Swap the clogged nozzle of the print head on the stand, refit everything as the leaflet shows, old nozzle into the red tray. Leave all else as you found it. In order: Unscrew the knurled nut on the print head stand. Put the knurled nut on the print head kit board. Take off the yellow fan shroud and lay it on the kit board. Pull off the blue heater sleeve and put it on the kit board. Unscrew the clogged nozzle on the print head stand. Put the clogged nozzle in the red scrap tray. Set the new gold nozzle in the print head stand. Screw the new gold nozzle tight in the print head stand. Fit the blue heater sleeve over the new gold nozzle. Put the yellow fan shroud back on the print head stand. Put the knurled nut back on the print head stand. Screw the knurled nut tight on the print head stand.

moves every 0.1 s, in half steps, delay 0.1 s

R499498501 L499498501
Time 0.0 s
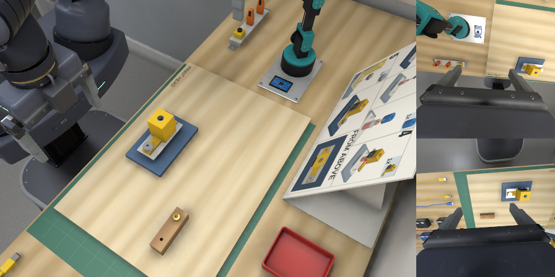C557 R442615327500600500553500585110e365548338 L520614403500600500447500415110e459553453

B500499505
B501496518
B502493535
B504490549
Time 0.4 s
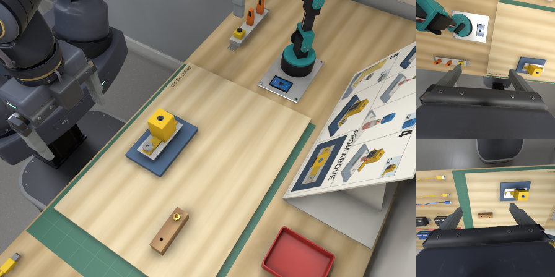C557 R444615328500600500551500586110e367548337 L520614406500600500448500414110e458553454

B504488560
B505486568
B505486569
B504488562
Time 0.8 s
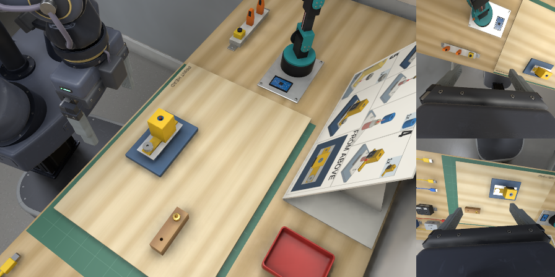C557 R459615337500600500534500594110e380548332 L519614428500600500466500406110e450553462

B504489555
B503492540
B502495525
hold
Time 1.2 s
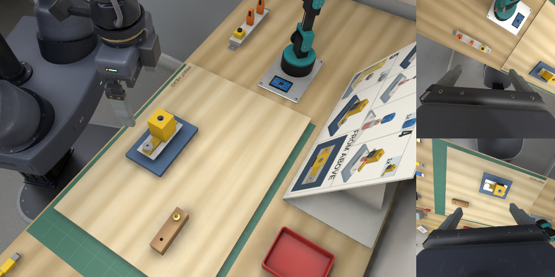C557 R469615345500600500521500598110e393548328 L516614443500600500479500402110e441553468

hold
hold
hold
R496514501500524500460
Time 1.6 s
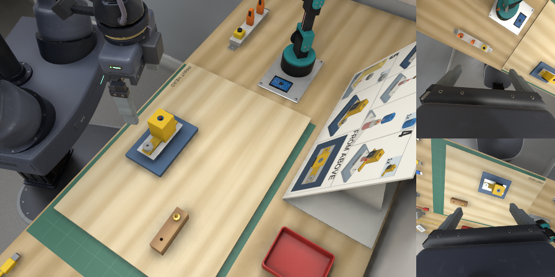C557 R470615346500600500519500598110e394548328 L515614444500600500481500402110e440553468

R492528503500550500460
R490538504500574500460
R490538504500590500500
R490538504500598500460
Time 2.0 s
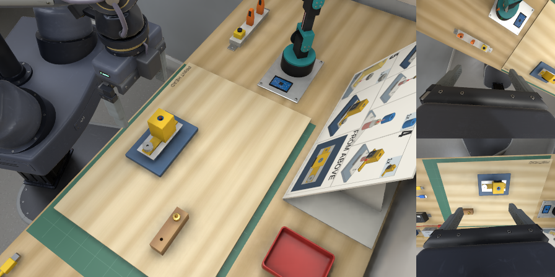C557 R469622346499600500557500582099e394548328 L515614444500600500481500402110e440553468

R492534503500598500460
R492532503499598499460
R492530503499598499460
R492532503501600499460
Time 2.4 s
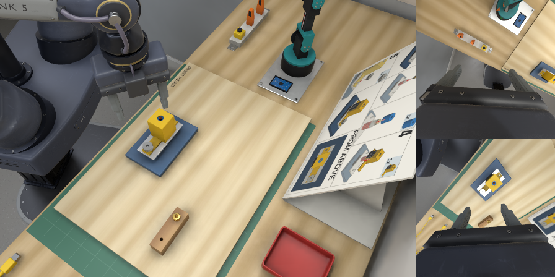C557 R467629347500600500597500523065e394547329 L515614444500600500480500402110e440553468

R492532503501600499471
R492532503500600500500
R493534504500598500500
R492538503500600500500
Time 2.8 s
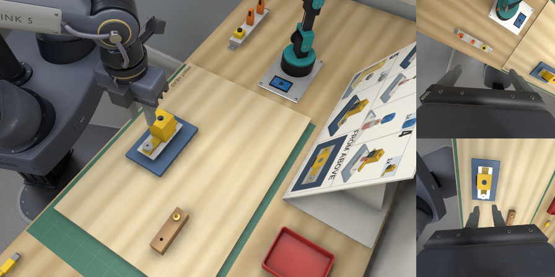C557 R466637347500600500587500451029e395547331 L515614444500600500480500402110e440553468

R489538503500594500500
R490530502499572499500
R493518502499542499500
R496516501500530500500
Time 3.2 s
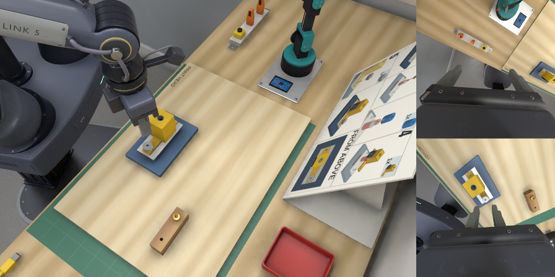C557 R464644348500600500545500411029e397547332 L515614444500600500480500402110e440553468

R496516501500526500500e507496524
R496510501500518500500e505494530
hold
hold
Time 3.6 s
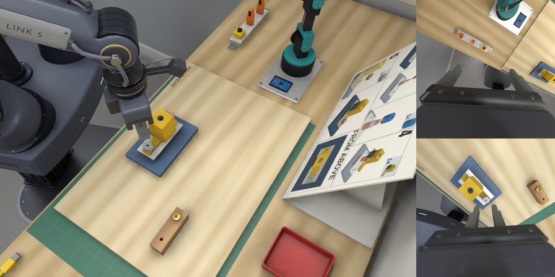C557 R464647348500600500531500405029e398546336 L515614444500600500481500402110e440553468

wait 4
R497498500
hold
hold
hold
R499516499
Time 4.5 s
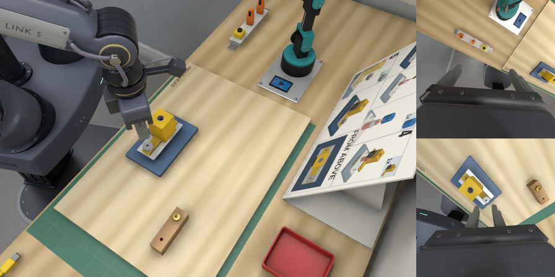C557 R464646348500600500531500405029e398546336 L515614444500600500480500402110e440553468

R500536497
R499558499
R497568500
R497558500e541506526
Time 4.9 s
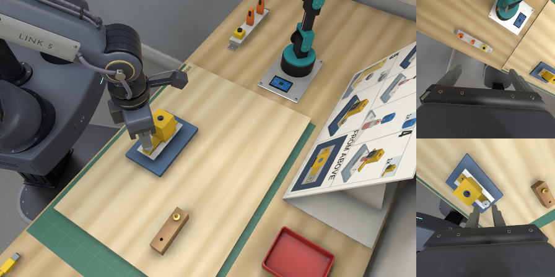C557 R464656348500600500531500405029e403547338 L515614444500600500480500402110e440553468

R497536500e529504528
R499516501e514502517
Re506500506
hold
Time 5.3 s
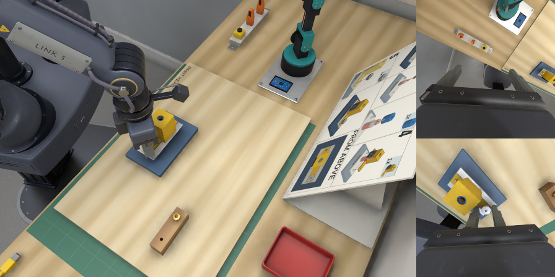C557 R464663348500600500531500405029e409548342 L515614444500600500481500402110e440553468

R499498499
R499498499500500500472
hold
hold
hold
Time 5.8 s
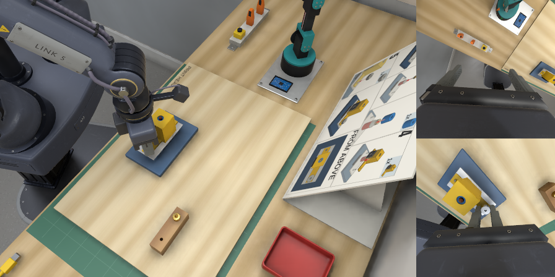C557 R464663348500600500531500405020e409548342 L515614444500600500481500402110e440553468

R497500500500492500500
R497500500500454500500
R497500500501412499500
R497500500501392499500
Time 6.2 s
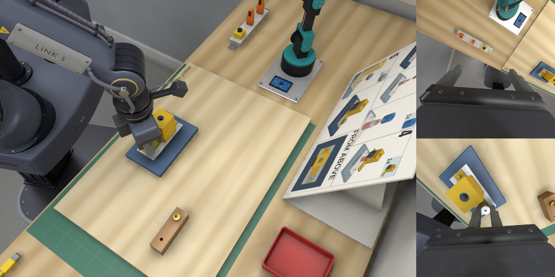C557 R464663348500600500551500414020e409548341 L515614444500600500480500402110e440553468

R497500500500386500500
R497500500500386500500
R497500500500388500500
R497498500500388500500
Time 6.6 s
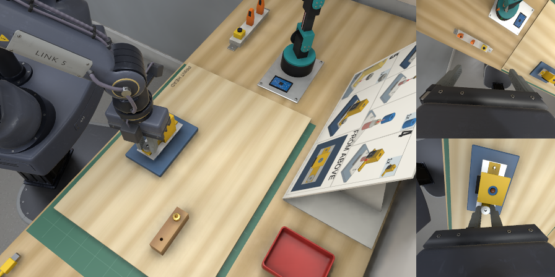C557 R464663348500600500598500480020e409549336 L515614444500600500481500402110e440553468

R497498500500388500500
R497498500500388500500
R496498501500388500500
R496498501500388500500
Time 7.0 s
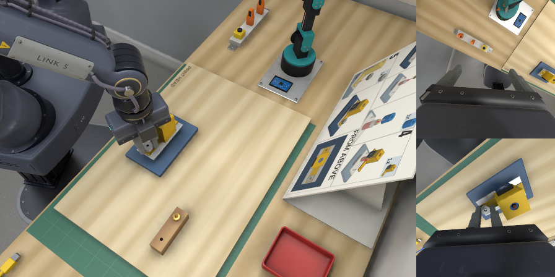C557 R464663348500600500581500559020e409550331 L515614444500600500481500402110e440553468

R496498501500386500500
R496498501500388500500
R497498500500388500500
R497498500500388500500
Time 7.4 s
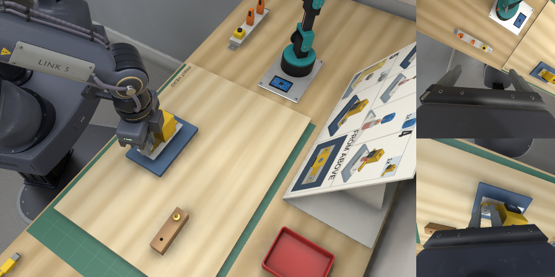C557 R464663348500600500510500599020e409552327 L515614444500600500480500402110e440553468

R497498500500388500500
R497498500499386501500
R497498500499386501500
R497498500500384500500
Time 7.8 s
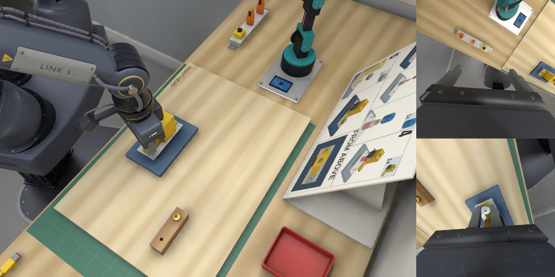C557 R464663348500600500434500575020e409553324 L515614444500600500481500402110e440553468

R497498500500386500500
R497498500500388500500
R497498500500388500500
R497498500500388500500e502514475
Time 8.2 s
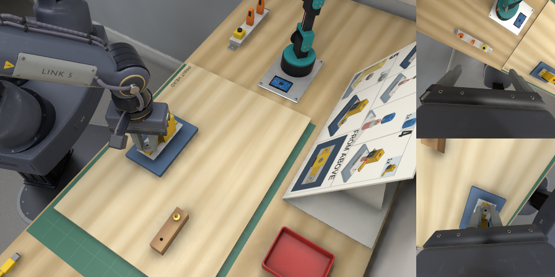C557 R464663348500600500400500500020e409555320 L515614444500600500480500402110e440553468

R497498500500388500500
R497498500500386500500
R497498500500390500500
R497498500500386500500
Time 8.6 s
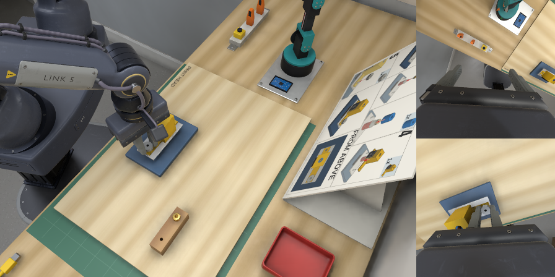C557 R464662348500600500432500427020e410558315 L515614444500600500480500402110e440553468

R497498500500386500500
R497498500500386500500
R497498500500392500500
R497498500500414500500
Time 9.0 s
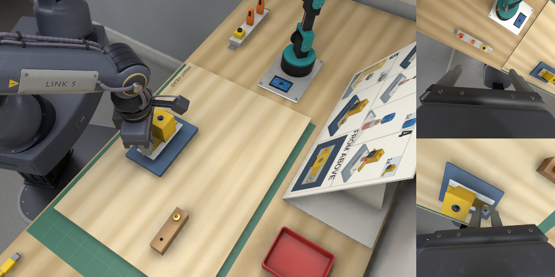C557 R464662348500600500508500400020e410561311 L515614444500600500480500402110e440553468

R497498500500442500500
R497498500500454500500e505520477
R496500501500456500500e513552446
R496500501499458501500e524596412
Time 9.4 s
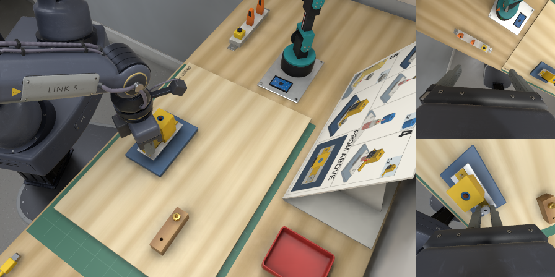C557 R464662348500600500551500414020e410564307 L515614444500600500480500402110e440553468

R499498501501472501500e520590425
hold
hold
hold
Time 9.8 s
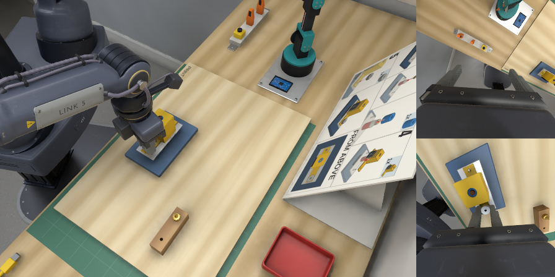C557 R464662348500600500564500424020e413578294 L515614444500600500480500402110e440553468

R500498500500500500515
R500498500500500500507
hold
hold
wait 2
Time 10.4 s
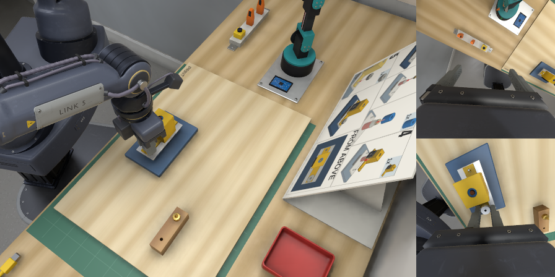C557 R464662348500600500565500424028e413578294 L515614444500600500480500402110e440554468

R499500501501504499500
R499500501500538497500
R497498500500582500500e496478516
R497498500500606500500
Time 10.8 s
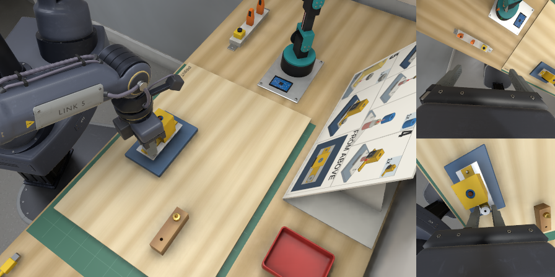C557 R464663348501600500556500417027e413577295 L515614444500600500481500402110e440554468

R499498501500614500500
R499498501500612500500
R499498499500614500500e496476524
R499498499500612500500
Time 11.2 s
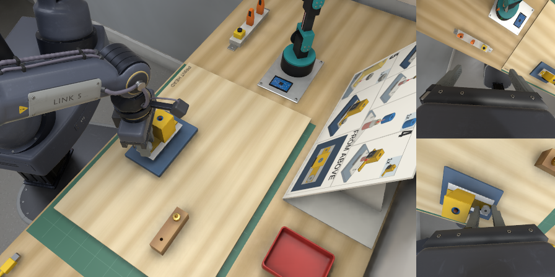C557 R464662348500600500478500402027e412570300 L515614444500600500481500402110e440553468

R499498501500610500500
R497498500500614500500
R497498500500614500500
R497498500500612500500
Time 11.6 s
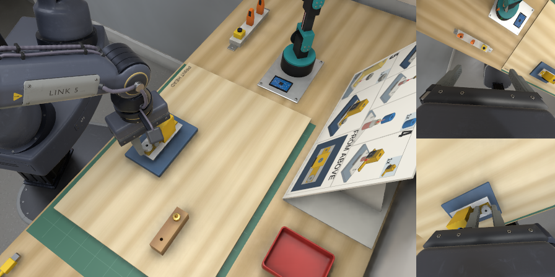C557 R464662348500600500413500450027e410565305 L515614444500600500481500402110e440553468

R500498500500612500500e500486520
R500500500500614500500
R499500499500616500500
R497498500500612500500
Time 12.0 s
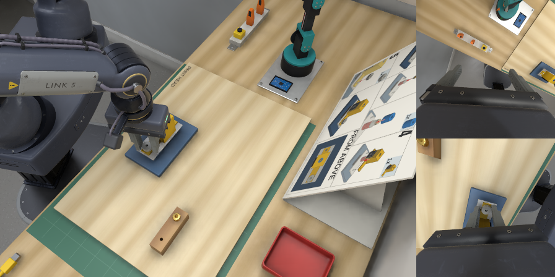C557 R464662348500600500402500520027e410561310 L515614444500600500481500402110e440553468

R497498500500612500500
R500498500500612500500
R500498500500614500500e502492516
R499498501500614500500
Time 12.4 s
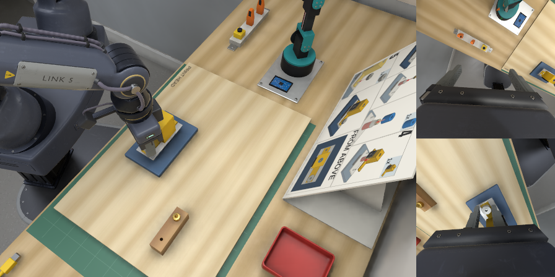C557 R464662348500600500449500586027e409557315 L515614444500600500480500402110e440553468

R497500500500614500500
R497500500500614500500
R497498500500614500500
R500498500500614500500
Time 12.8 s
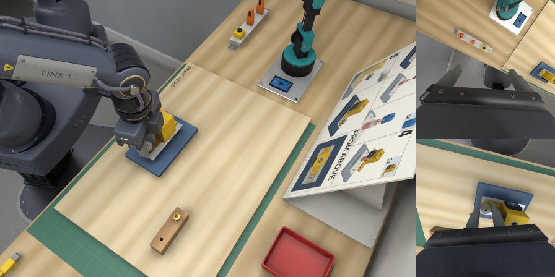C557 R464662348500600500539500592027e409555319 L515614444500600500480500402110e440553468

R500498500500614500500
R497498500500612500500e500494511
R497498500500614500500
R499500499500614500500
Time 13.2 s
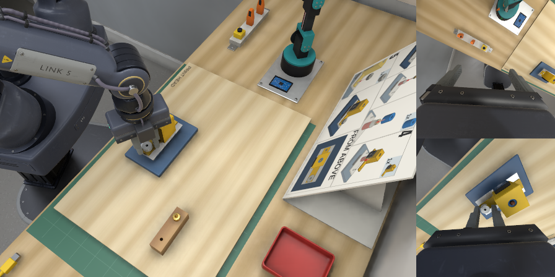C557 R464662348500600500591500542027e409553323 L515614444500600500481500402110e440553468

R500500500499612499500
R500500500499612499500
R497498500500608500500
R497498500500588500500
